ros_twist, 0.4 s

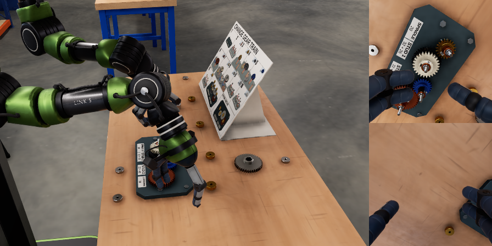R 507 -342 140, -1 0 -100, -67 74 0, 82, tips 0 -51 146, 12 49 147, -12 49 147. L 472 -33 129, 1 0 -100, 90 43 1, 38, tips 0 29 129, 12 -27 131, -12 -27 131. Base. Camera 469 -949 698, 7 84 -53, 99 -10 -2

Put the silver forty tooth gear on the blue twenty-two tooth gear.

right_twist: {linear: {x: 0.095, y: 0.100, z: 0.023}, angular: {x: 0.00, y: 0.00, z: 0.22}}
right_gripper: {position: 0.044}
right_thumb: {thumb_x: 0.000, thumb_y: 0.039, thumb_z: -0.037}
right_index: {index_x: 0.000, index_y: -0.038, index_z: -0.036}
right_middle: {middle_x: 0.000, middle_y: -0.038, middle_z: -0.036}
left_twist: {linear: {x: -0.045, y: 0.145, z: 0.031}, angular: {x: -0.01, y: -0.01, z: 0.53}}
left_gripper: {position: 0.039}
left_thumb: {thumb_x: 0.000, thumb_y: 0.000, thumb_z: 0.000}
left_index: {index_x: 0.000, index_y: 0.000, index_z: 0.000}
left_middle: {middle_x: 0.000, middle_y: 0.000, middle_z: 0.000}
cmd_vel: {linear: {x: 0.000, y: 0.000}, angular: {z: 0.000}}
